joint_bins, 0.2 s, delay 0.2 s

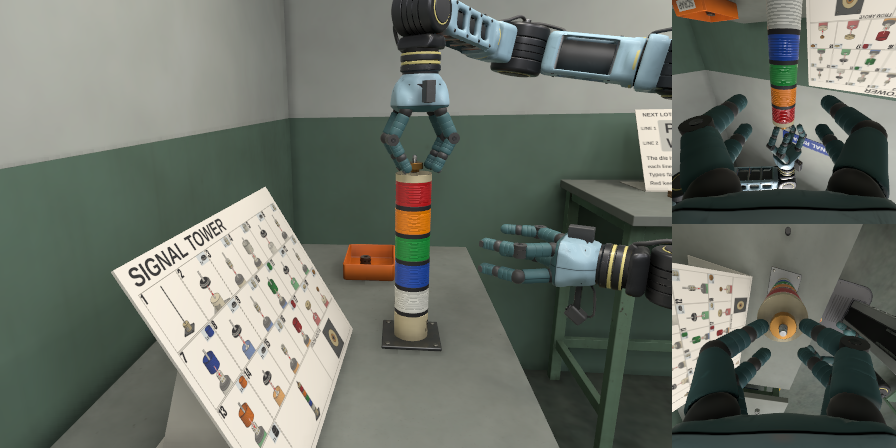R joints 100 27 -89 82 98 -97 -139, 519 -103 310, 0 0 -100, -97 -25 0, 31, tips 18 -23 131, 19 24 131, -19 24 131, -19 -24 131. L joints 22 32 -86 119 -66 -57 1, 398 -51 188, 88 -48 0, 48 88 0, 76, tips 19 46 131, 19 -46 131, -19 -46 131, -19 46 131. Torso joints 719. Base. Camera 551 650 407, 13 -96 -25, -99 -13 -2

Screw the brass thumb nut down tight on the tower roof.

128 128 127 129 128 129 125 2 128 140 123 128 110 119 128 109 119 128 147 120 128 128 128 128 128 128 128 174 128 128 128 128 128 128 128 128 128 128 128 128 128 128 128 128
